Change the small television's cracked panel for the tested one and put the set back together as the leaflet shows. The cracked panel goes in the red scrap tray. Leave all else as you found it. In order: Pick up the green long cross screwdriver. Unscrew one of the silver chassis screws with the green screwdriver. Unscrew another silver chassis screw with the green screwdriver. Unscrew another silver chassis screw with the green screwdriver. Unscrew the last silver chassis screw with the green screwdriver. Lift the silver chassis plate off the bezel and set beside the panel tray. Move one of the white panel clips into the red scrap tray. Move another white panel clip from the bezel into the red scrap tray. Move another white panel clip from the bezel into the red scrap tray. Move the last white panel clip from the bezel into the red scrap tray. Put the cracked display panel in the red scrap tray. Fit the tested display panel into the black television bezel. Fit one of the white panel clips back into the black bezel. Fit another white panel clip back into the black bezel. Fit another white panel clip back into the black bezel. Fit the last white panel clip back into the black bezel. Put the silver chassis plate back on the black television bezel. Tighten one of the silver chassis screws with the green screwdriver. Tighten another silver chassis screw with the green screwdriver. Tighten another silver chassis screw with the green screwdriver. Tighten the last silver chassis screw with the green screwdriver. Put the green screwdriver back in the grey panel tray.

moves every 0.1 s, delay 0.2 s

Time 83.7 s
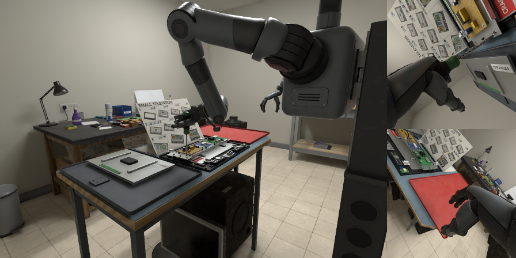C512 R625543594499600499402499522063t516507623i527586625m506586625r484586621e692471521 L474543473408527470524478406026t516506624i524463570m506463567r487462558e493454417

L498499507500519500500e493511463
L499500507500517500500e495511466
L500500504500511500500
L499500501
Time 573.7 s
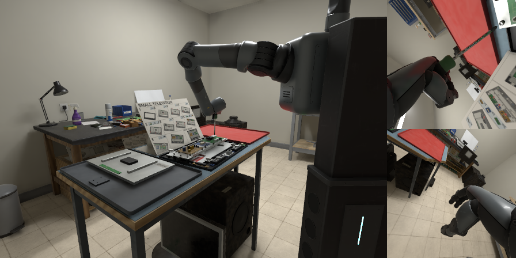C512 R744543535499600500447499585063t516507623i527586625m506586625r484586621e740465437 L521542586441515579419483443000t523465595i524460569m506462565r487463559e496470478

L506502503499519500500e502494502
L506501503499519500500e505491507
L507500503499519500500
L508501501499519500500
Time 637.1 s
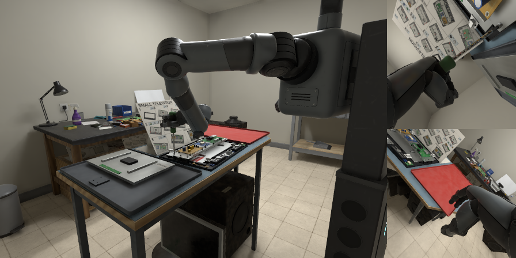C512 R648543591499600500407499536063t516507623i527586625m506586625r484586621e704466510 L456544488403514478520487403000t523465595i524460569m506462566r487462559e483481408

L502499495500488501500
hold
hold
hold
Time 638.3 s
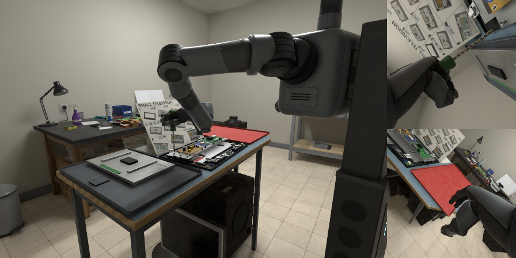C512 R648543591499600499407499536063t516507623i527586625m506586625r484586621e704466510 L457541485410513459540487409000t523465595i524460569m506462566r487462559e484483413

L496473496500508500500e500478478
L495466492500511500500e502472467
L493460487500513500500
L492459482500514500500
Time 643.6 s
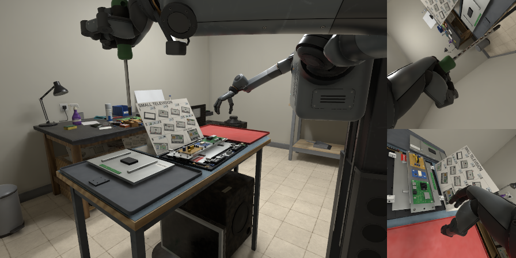C512 R546543582494600500402494480063t516507623i527586625m506586625r484586621e641468545 L449475350402513489510488401000t523465595i524460569m506462566r487461559e580479306

R474493497503509517500e510517499
R473490499503512518500e512520498
R474489500503514518500e511523498
R478490500502517516500e510526497
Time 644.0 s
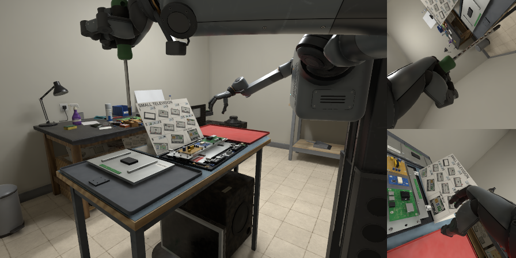C512 R534539581471596506405472490063t516507623i527586625m506586625r484586621e644472545 L449475350402513489510488401000t523465595i524460569m506462566r487461559e580479306

R483492500501519514500e512527496
R489496499500520510500e510530495
R496504495498521504500e508532494
R501508491495520500500e506532494
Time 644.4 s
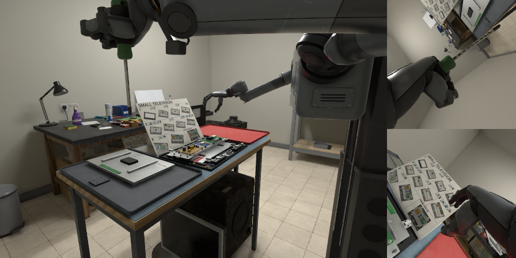C512 R524535581454587517414452513063t517507623i527586625m506586625r484586621e648482544 L449475350402513489510488401000t523465595i524460569m506462566r487461559e580478306

R504511485493517496500e504530493
R508517478492514492500e503530492
R511519470491511489500e501528492
R513520465490507487500e499525492
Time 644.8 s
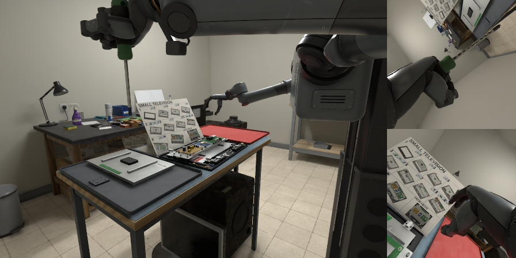C512 R525540577462590522420456541063t517507623i527586625m506586625r484586621e651495542 L449475350402513489510488401000t523465595i524460569m506462566r487461559e580479306

R513517463490504486500e498522493
R513514462491501486500e497520494
R513512463492498487500e497518494
R512509467493497489500e497514495
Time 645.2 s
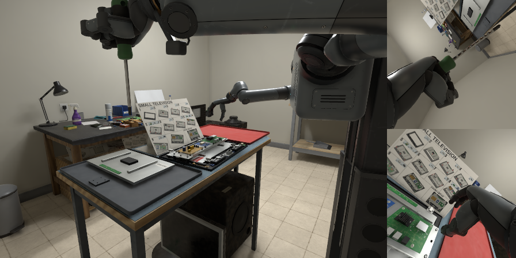C512 R532548561481598511418478553063t517507623i527586625m506586625r484586621e651507538 L449475350402513489510488401000t523465595i524460569m506462566r487461559e580478306

R510505474494497491500e497510496
R508503481496497493500e497507497
R504502489497498495500e498504499
R502501495
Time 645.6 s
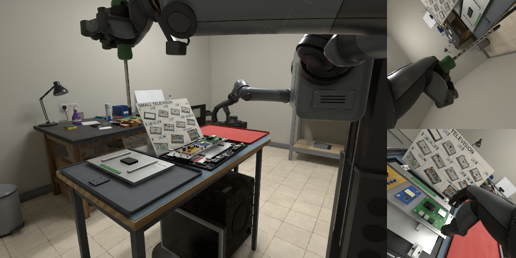C512 R537551547496600501414496551063t517507623i527586625m506586625r484586621e650514535 L449475350402513489510488401000t523465595i524460569m506462566r487461559e580479306

R500500499
hold
hold
hold
Rt500497500i500505499m500502499
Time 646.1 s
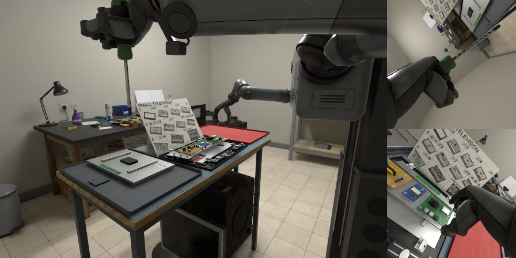C512 R538552545499600499414500550063t517507623i527586625m506586625r484586621e649515535 L449475350402513489510488401000t523465595i524460569m506462566r487461559e580478306

Rt500484499i502519496m500512498r499506499
Rt500470494i503529492m500523495r498518497
Rt500463485i504536484m500533489r497532491
Rt501472486i503524487m500531487r497533488
Rt501483488i502516489r497528485
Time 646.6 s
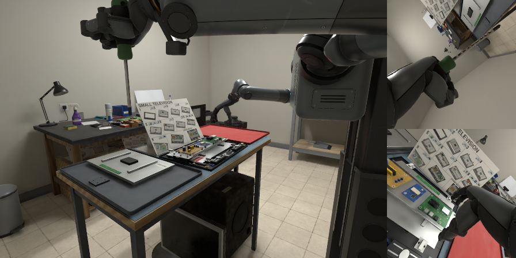C512 R538552545499600499414500550096t516487621i529608620m506602622r483597620e649515535 L449475350402513489510488401000t523465595i524460569m506462566r487461559e580478306

Rt500488491m500513492
hold
Rt500497497
Rm500501499
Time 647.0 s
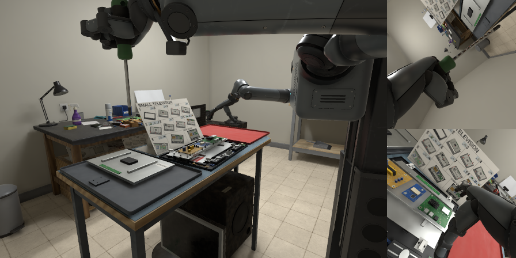C512 R538552545499600499414500550096t517465608i532629607m506629609r480630605e649515535 L449475350402513489510488401000t523465595i524460569m506462566r487461559e580478306

Rt500501500i500498502m500498502r500498502
R496502497t500506505i499493507m500492507r501493507
R490506493t500510508i499490508m500490508r501490509
R484509489500501500500t499507506i500497502m500498501r501494505
R479511485500502500500t500501501i500497502m500499501r500498501
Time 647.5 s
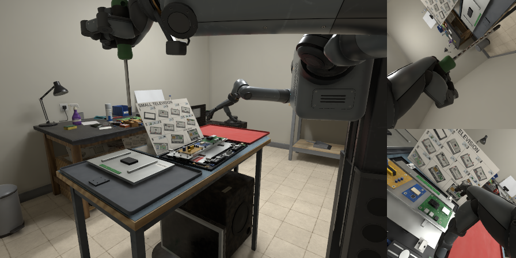C512 R537552545499600499414500550096t517465608i532628608m506629610r480629606e649515535 L449475350402513489510488401000t523465595i524460569m506462566r487461559e580478306

R477512483500502500500t500502502i500498502m500497502r500498501
R477512483500502500500t500508504i500494503m500496502
R478512483500502501500t500499499i500498501m500499501r500499501
R478513484500502501500t500500501i500499500m500499501r500499501
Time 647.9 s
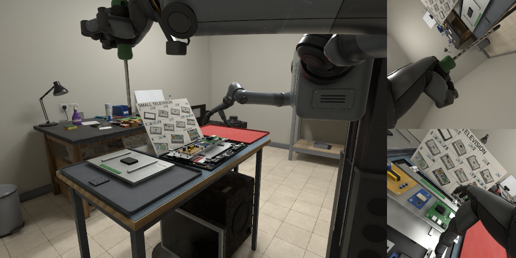C512 R529557539500600499415500552096t517471613i531622613m506624614r480622611e639520537 L449476350402513489510488401000t523465595i524460569m506462566r487461559e580478306

R477514484500502500500t500505502i500496502m500497501
R477514484500502500500t500497499i500501500m500499501
R479514485500502501500t500500499
R483514487500502501500t500497498i500502499m500501500
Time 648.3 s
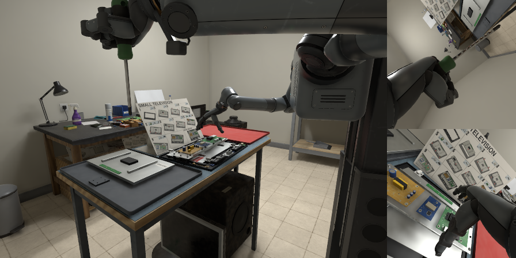C512 R519563532499600500417500555096t517474616i530618615m506621616r481621613e628527535 L449475350402513489510488401000t523465595i524460569m506462566r487461559e580478306

R489513491500501500500
R494513495
R498513497
R500513498
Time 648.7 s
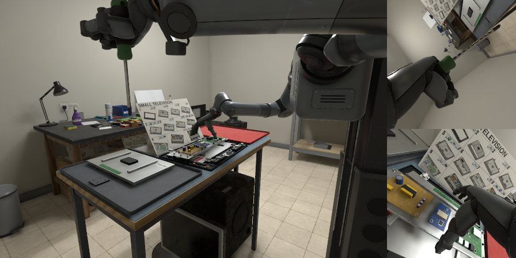C512 R511569526499600500418500557096t517476616i531619615m506621616r481620613e619532532 L449476350402513489510488401000t523465595i524460569m506462566r487461559e580478306

R500513498
R499513498
R499511499
R499509501
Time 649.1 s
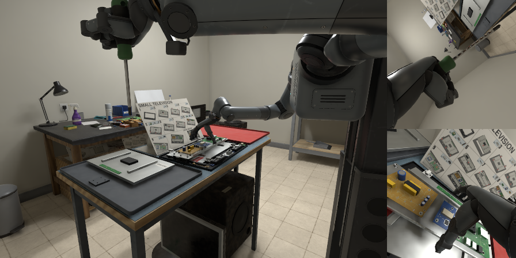C512 R510574525499600500418500557096t517476617i531619615m506621616r481620613e619533530 L449475350402513489510488401000t523465595i524460569m506462566r487461559e580478306

R500507501
R500506500
R500504500
R500503500
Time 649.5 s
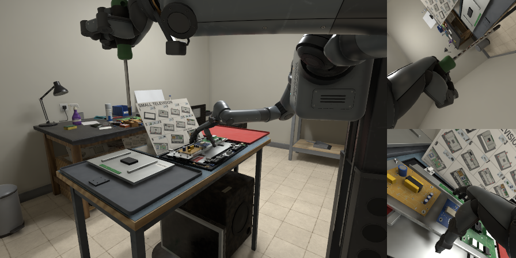C512 R510579525499600500418499557096t517476617i531619615m506621616r481620613e619534529 L449476350402513489510488401000t523465595i524460569m506462566r487461559e580478306

hold
hold
hold
Rt500503501i500498502m500496503r500495503
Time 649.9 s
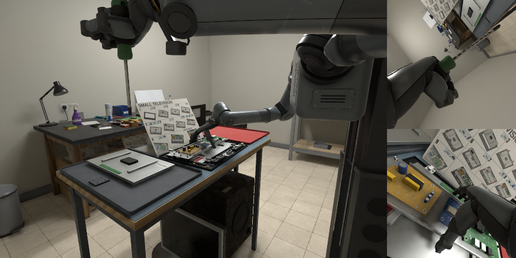C512 R510580525499600500418499557096t517476617i531619615m506621616r481620613e619535529 L449476350402513489510488401000t523465595i524460569m506462566r487461559e580478306

Rt500509504i499492506m500490507r501490507
Rt500511505i499490507m500488507r501488507
Ri499488507m500488506r501488505
R500500500t500497499i499487505m500488503r501487502
Rt500491496i500498501m500494501r500498500
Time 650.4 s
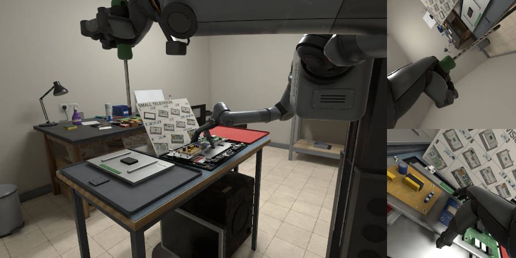C512 R510580525499600500418500557096t517483620i530612621m506611622r482610619e619535529 L449475350402513489510488401000t523465595i524460569m506462566r487461559e580478306

Rt500499499i500494502m500499500r500496501 Lm500497498r500502500
Rt500512504i499491503m500499501r500498501 Lm500496499r500503501
Rt500524506i499484504m500495501r500494502 Li500499498r500504502
Rt500521505i499485504 Lm500496499r500503502
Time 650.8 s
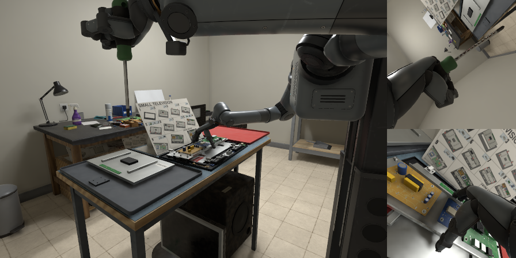C512 R510580525499600500418499557096t517479618i529607623m506605624r482604620e619535529 L449476350402513489510488401000t523464594i525459567m506461566r487462559e580478306

Rt500525505i498479505m500490501r500495501 Lm500496498r500502501
Rm500489501 Lm500497497r500499499
Rt500522504i498477505m500488501 Lm500498495r500497497
Ri498478505m500489501
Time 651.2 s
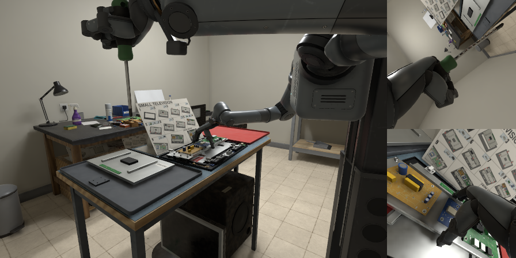C512 R510580525499600500418499557096t517484620i529607623m506605625r482604621e619535529 L449475350402513489510488401000t523464594i525458567m506459567r487465561e580478306

hold
Lm500500496r500498500
R501501500 Lm500500495
R501500500 Lm500500493r500497499
R500499500 Lm500499492
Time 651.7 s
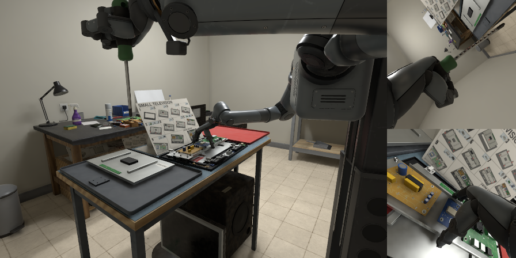C512 R510579525499600499418500557096t517483620i529606623m506604625r482604621e619535529 L449475350402513489510488401000t523464593i525458567m506460566r487463560e580478306

R500498500 Lm500499492r500497498
R500497500 Lr500498498
R500496500
R500496500
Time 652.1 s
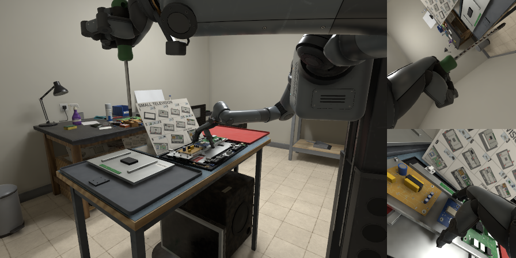C512 R510579525500600499418500557096t517484621i529606623m506605625r482604621e619535529 L449476350402513489510488401000t523464593i525459567m506461566r487462560e580479306

R500496500
R500496500
R500497500t500521503r500493501
hold
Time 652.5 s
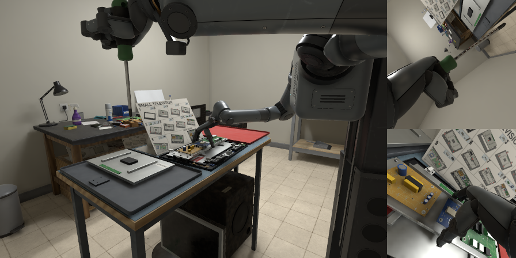C512 R510578525499600499418500557096t517485621i529606624m506604625r482604621e619535529 L449476350402513489510488401000t523464593i525459567m506461566r487462559e580478306

hold
hold
hold
hold
R500500500t499524503i498476504m500487500r500492502e500498503
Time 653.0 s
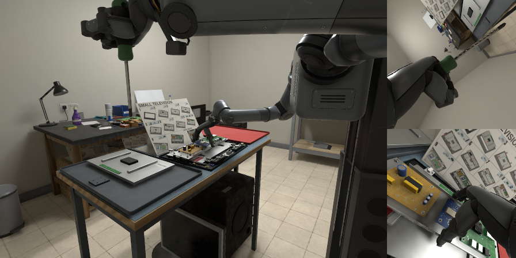C512 R510578525499600499418500557096t517485621i529605624m506604625r482603621e619534529 L449475350402513489510488401000t523464593i525459567m506461566r487462559e580478306

R500502500t499530503i498472504m500485500r500491502
R500503500t499532503i498472504
R501504500i498474504
R501506500i498475504m500486501
R500506500
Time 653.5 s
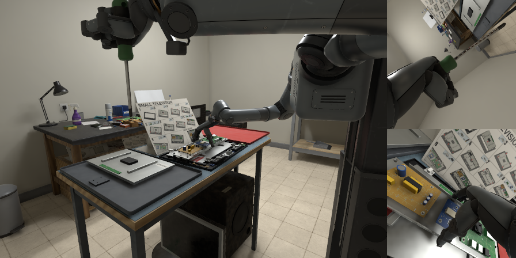C512 R510578525500600499418500557096t517485621i529603624m506603625r482602621e618534530 L449475350402513489510488401000t523464593i525459567m506461566r487462559e580479306

R500506500
hold
hold
Rt501506502i501511496m500514497r499513496
